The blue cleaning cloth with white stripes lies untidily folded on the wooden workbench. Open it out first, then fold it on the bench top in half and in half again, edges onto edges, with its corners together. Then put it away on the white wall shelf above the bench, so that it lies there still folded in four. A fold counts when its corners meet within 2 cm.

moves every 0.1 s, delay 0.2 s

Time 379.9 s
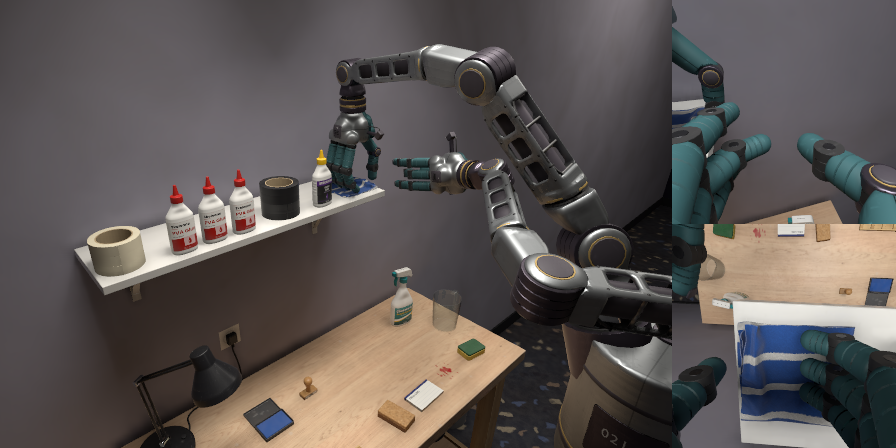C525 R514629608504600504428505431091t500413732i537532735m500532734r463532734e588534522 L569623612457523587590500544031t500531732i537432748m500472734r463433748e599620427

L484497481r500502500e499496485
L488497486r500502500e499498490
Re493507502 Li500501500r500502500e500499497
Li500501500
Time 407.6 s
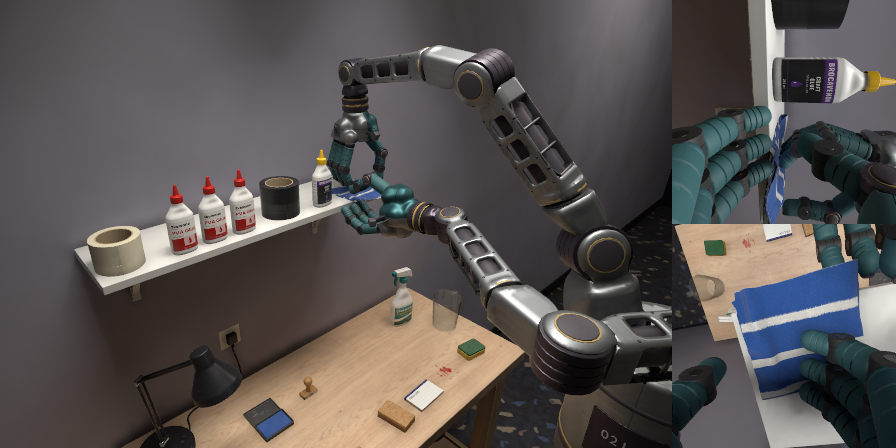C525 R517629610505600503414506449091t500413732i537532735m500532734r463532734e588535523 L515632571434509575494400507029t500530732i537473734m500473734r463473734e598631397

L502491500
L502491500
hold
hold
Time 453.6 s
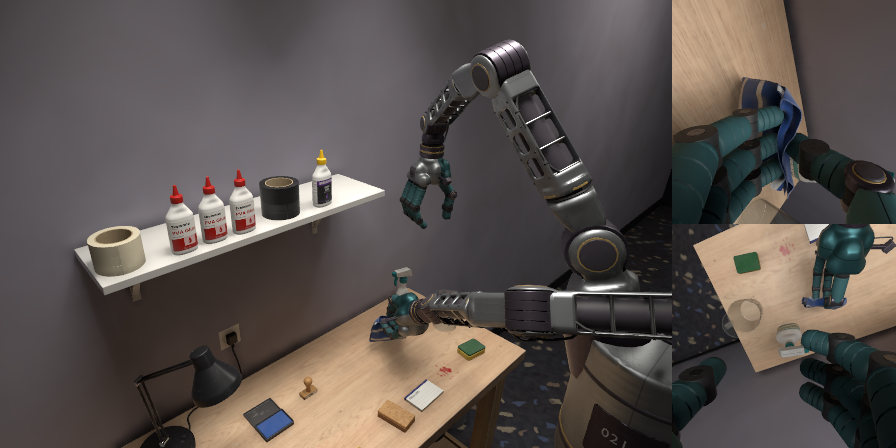C525 R583673630501600500407500464091t500413732i537533735m500532734r463532735e600532532 L554770606472564572477423560000t500515732i537487735m500486738r463487735e609652454

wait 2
L504506495
L505513491
L506517488
L506516487e502509500
L506515485e501503503
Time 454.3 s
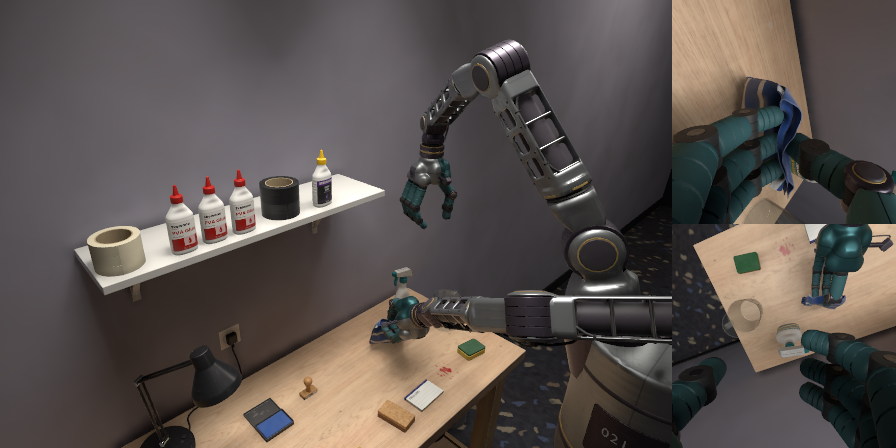C525 R583673630501600500407500464091t500413732i537533735m500532734r463532735e599532532 L555774604472564571477423560000t500515732i537487735m500486738r463487735e609655453

L507515484e501501502
L508516482500500500500e501501498
L509516479e499503496
L510516478501500500500e499503494
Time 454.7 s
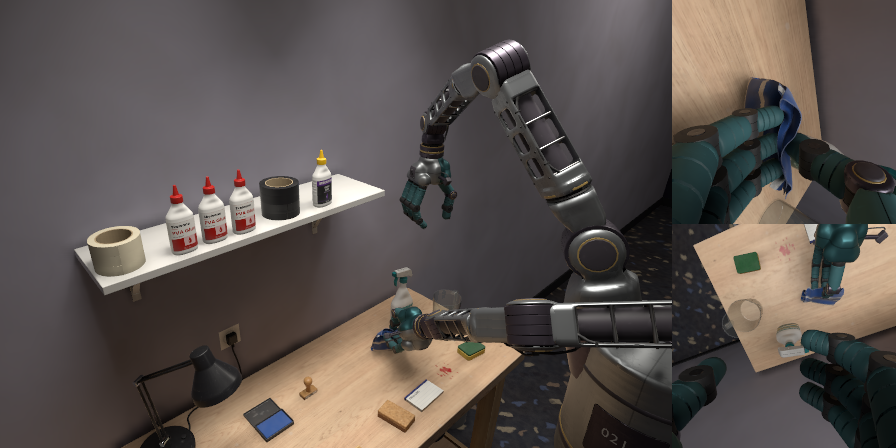C525 R583673630501600500407500464091t500413732i537533735m500532734r463532735e599532532 L557781598472564572477423559000t500515732i537487735m500486738r463487735e608658450

L510515478e499503494
L510515478501500501500e499504494
L510515478e499505493
L509513479501500500500e499506494
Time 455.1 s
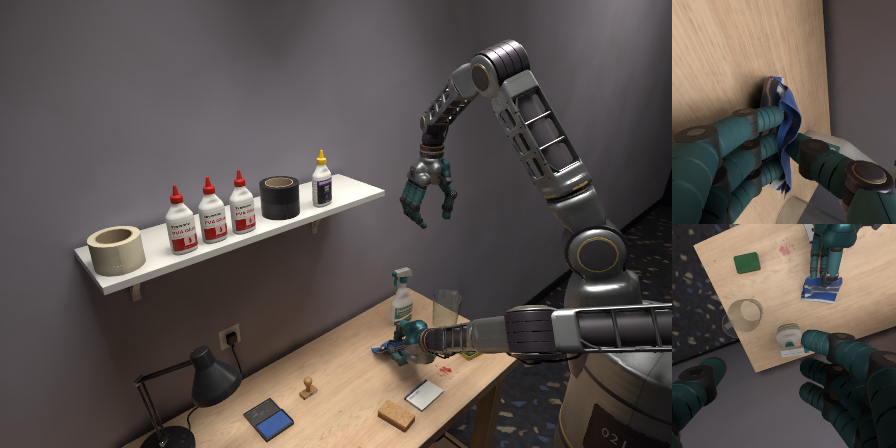C525 R583673630501600500407500464091t500413732i537533735m500532734r463532735e599532532 L560788589471562573478422558000t500515732i537487735m500486738r463487735e607659444

L508509479502500500500e499505492
L509508480502501500500e499506490
L509508480502501501500e499507490
L508507481502500501500e500508489
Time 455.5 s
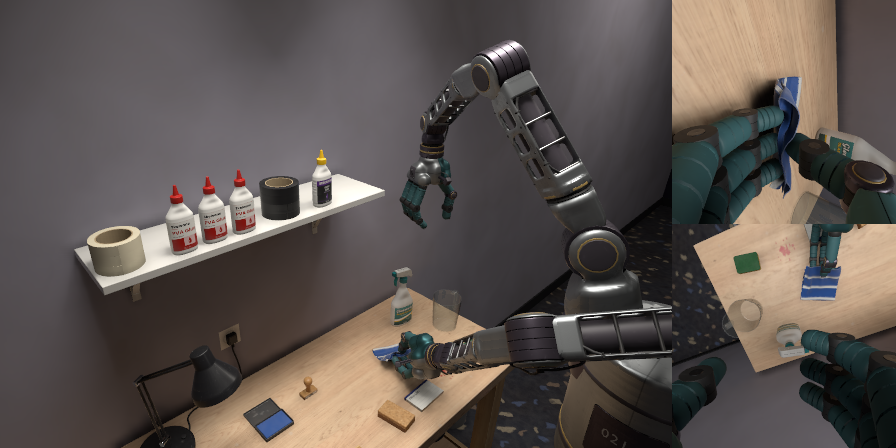C525 R582673630501600500407500464091t500413732i537533735m500532734r463532735e599532532 L564793580471560574478420556000t500515732i537487735m500486738r463487735e606660439

L509507481502500501500e500508488
L505503487e500506493
R502499499 L504502494e501505498
Le502502501
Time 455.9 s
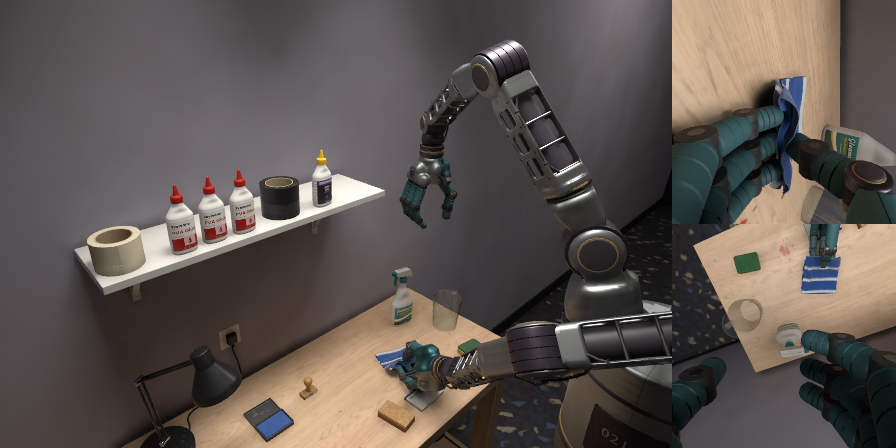C525 R582673630501600500407501464091t500413732i537533735m500532734r463532735e599532532 L567797572470557576480418554000t500515732i537487735m500486738r463487735e605662433

hold
hold
L502498500
L502497500
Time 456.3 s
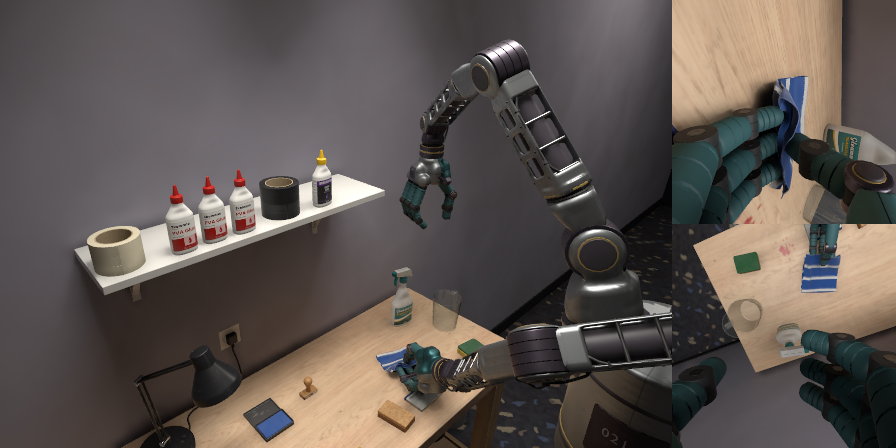C525 R582673630501600500407501464091t500413732i537533735m500532734r463532735e599532533 L567797571470557576480418554000t500515732i537487735m500486738r463487735e605663432

hold
L501497500
hold
hold
hold
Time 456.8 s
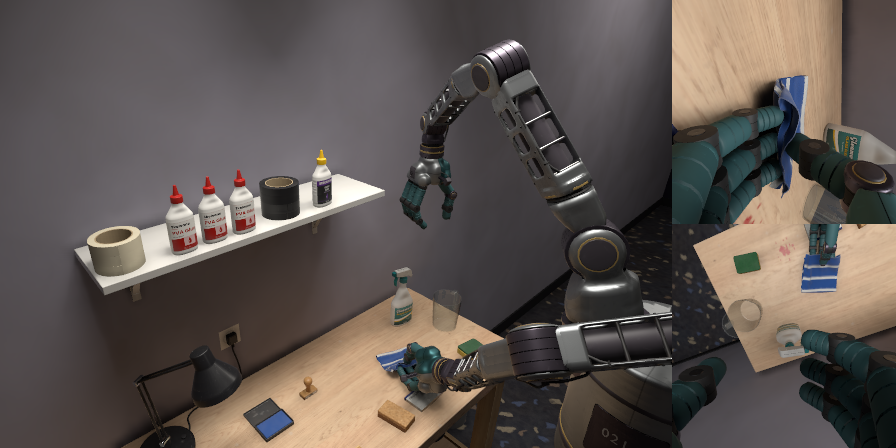C525 R582673630501600500407500464091t500413732i537533735m500532734r463532735e599532532 L567797571470557576480418554000t500515732i537487735m500486738r463487735e605662432

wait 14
Lt500503499
hold
hold
Lt500503499
Lt500503499
